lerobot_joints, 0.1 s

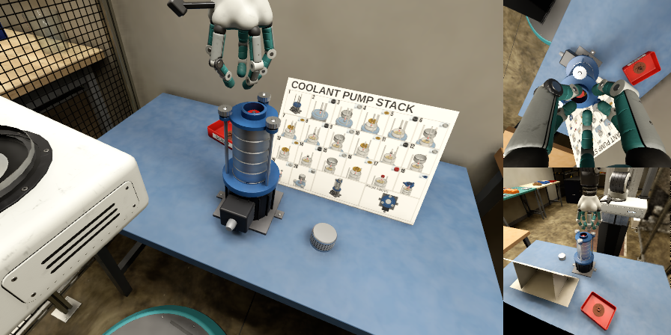R joints 8 6 126 0 48 5, 458 -56 365, 0 0 -100, 98 -22 0, 37, tips 0 -26 146, 25 -8 146, 16 21 146, -16 22 147, -25 -8 147. Torso joints 804. Base. Camera 34 -304 584, 66 33 -68, 48 -88 3
{"j1.pos": 8.0, "j2.pos": 5.7, "j3.pos": 126.3, "j4.pos": -0.2, "j5.pos": 47.8, "j6.pos": 4.7, "grip.pos": 23, "thumb_x.pos": 0.0, "thumb_y.pos": -26.1, "thumb_z.pos": 146.3, "index_x.pos": 25.1, "index_y.pos": -8.5, "index_z.pos": 146.3, "middle_x.pos": 15.5, "middle_y.pos": 21.0, "middle_z.pos": 146.4, "ring_x.pos": -15.5, "ring_y.pos": 21.7, "ring_z.pos": 146.8, "little_x.pos": -25.1, "little_y.pos": -8.1, "little_z.pos": 146.6, "t1.pos": 804.5, "forward.pos": 0.0, "left.pos": 0.0, "turn_left.pos": 0.0}

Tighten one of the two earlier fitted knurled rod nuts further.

{"j1.pos": 7.5, "j2.pos": 3.7, "j3.pos": 128.2, "j4.pos": -0.2, "j5.pos": 47.9, "j6.pos": -19.8, "grip.pos": 23, "thumb_x.pos": 0.0, "thumb_y.pos": -26.2, "thumb_z.pos": 146.2, "index_x.pos": 24.8, "index_y.pos": -8.4, "index_z.pos": 147.0, "middle_x.pos": 15.5, "middle_y.pos": 20.7, "middle_z.pos": 146.6, "ring_x.pos": -15.4, "ring_y.pos": 21.4, "ring_z.pos": 146.7, "little_x.pos": -25.5, "little_y.pos": -7.4, "little_z.pos": 146.9, "t1.pos": 804.5, "forward.pos": -0.1, "left.pos": -0.2, "turn_left.pos": 0.0}
